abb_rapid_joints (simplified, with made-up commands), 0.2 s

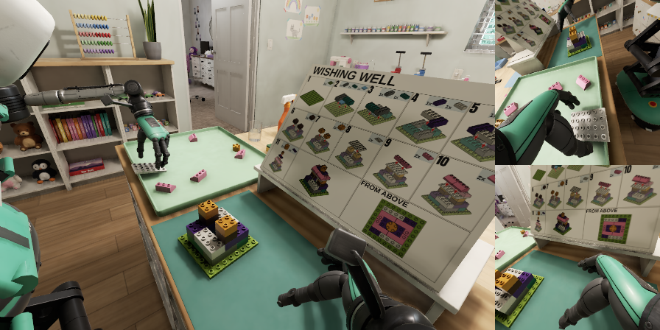R joints 93 108 -84 125 -52 33 -172, 463 -292 64, 0 70 -72, 100 0 0, 96, tips 15 -12 123, 21 106 124, 4 106 125, -13 107 122, -28 104 102. L joints 94 82 -72 107 119 -80 -48, 456 296 48, -21 4 -98, -26 96 9, 77, tips 15 -1 124, 24 -93 125, 6 -93 125, -10 -40 66, -21 -39 59. Torso joints 104. Camera 222 -382 393, 63 62 -48, 72 -70 4
T_ROB_R: MoveAbsJ [92.5,108.1,-84.4,125.4,-51.9,33.0,-171.7], v10, fine, tool0;
T_ROB_R: g_MoveTo 96.0;
T_ROB_R: Set_thumb [15.0,-12.0,123.1];
T_ROB_R: Set_index [21.1,105.7,124.2];
T_ROB_R: Set_middle [4.0,106.2,125.3];
T_ROB_R: Set_ring [-12.5,106.7,121.6];
T_ROB_R: Set_little [-28.1,104.4,102.2];
T_ROB_L: MoveAbsJ [94.1,81.5,-72.5,107.1,119.2,-79.6,-47.6], v10, fine, tool0;
T_ROB_L: g_MoveTo 76.8;
T_ROB_L: Set_thumb [15.0,-1.1,124.3];
T_ROB_L: Set_index [24.1,-93.0,125.5];
T_ROB_L: Set_middle [6.4,-92.8,125.2];
T_ROB_L: Set_ring [-10.1,-40.2,65.9];
T_ROB_L: Set_little [-21.1,-39.0,59.4];
Set_torso [103.7];

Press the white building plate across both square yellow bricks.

T_ROB_L: MoveAbsJ [93.4,78.3,-72.0,103.0,122.0,-84.9,-56.0], v100, fine, tool0;
T_ROB_L: Set_thumb [15.3,-0.6,123.9];
T_ROB_L: Set_index [24.2,-93.1,125.4];
T_ROB_L: Set_middle [6.3,-93.0,125.2];
T_ROB_L: Set_ring [-9.8,-40.2,65.8];
T_ROB_L: Set_little [-21.0,-39.0,59.4];
